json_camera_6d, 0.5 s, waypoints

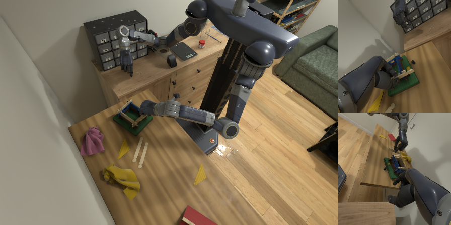R -242 -251 1097, -4 69 72, 24 71 -67, 21, tips 15 22 124, 15 72 126, 6 43 74, -10 40 66, -21 39 60. L -118 2 955, -24 45 86, 80 59 -9, 0, tips 15 -37 125, 16 -53 126, 6 -44 71, -10 -41 63, -22 -39 57. Base. Camera 904, 8 -57 -82
{"right": {"position": [-0.242, -0.251, 1.097], "rotation": [0.970, -0.148, 0.195, 0.241, 0.705, -0.666], "gripper": 0.021, "thumb": [0.015, 0.022, 0.124], "index": [0.015, 0.072, 0.126], "middle": [0.006, 0.043, 0.074], "ring": [-0.010, 0.040, 0.066], "little": [-0.021, 0.039, 0.060]}, "left": {"position": [-0.118, 0.002, 0.955], "rotation": [0.551, -0.668, 0.501, 0.800, 0.593, -0.091], "gripper": 0.000, "thumb": [0.015, -0.037, 0.125], "index": [0.016, -0.053, 0.126], "middle": [0.006, -0.044, 0.071], "ring": [-0.010, -0.041, 0.063], "little": [-0.022, -0.039, 0.057]}, "base": [0.000, 0.000, 0.000]}

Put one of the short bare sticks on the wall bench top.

{"right": {"position": [-0.242, -0.252, 1.097], "rotation": [0.970, -0.147, 0.196, 0.242, 0.706, -0.665], "gripper": 0.021, "thumb": [0.015, 0.022, 0.124], "index": [0.015, 0.072, 0.126], "middle": [0.006, 0.043, 0.074], "ring": [-0.010, 0.040, 0.066], "little": [-0.021, 0.039, 0.060]}, "left": {"position": [-0.076, 0.041, 1.023], "rotation": [0.602, -0.647, 0.467, 0.686, 0.719, 0.113], "gripper": 0.000, "thumb": [0.015, -0.040, 0.124], "index": [0.017, -0.049, 0.125], "middle": [0.006, -0.044, 0.072], "ring": [-0.010, -0.041, 0.064], "little": [-0.021, -0.039, 0.057]}, "base": [0.000, 0.000, 0.000]}
